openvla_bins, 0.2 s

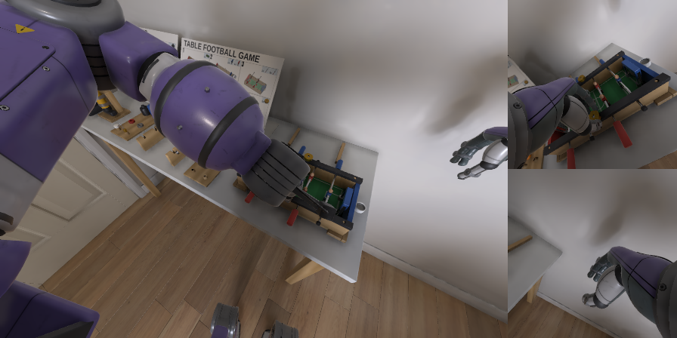R 488 -5 396, 0 62 78, 50 -68 54, 34, tips 15 22 124, 23 72 126, 6 72 126, -10 40 66. L 92 61 431, -1 62 78, -50 67 -54, 16, tips 18 -31 124, 24 -63 125, 5 -62 124, -10 -41 61. Base. Head 14 52. Camera 1237, 0 -62 -78

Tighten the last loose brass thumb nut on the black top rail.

128 128 128 128 128 128 91 128 128 128 128 128 128 128 128 128 128 128 128 128 129 128 129 180 194 2 128 128 128 128 128 128 128 127 128 128 127 126 128 128 128 128 128
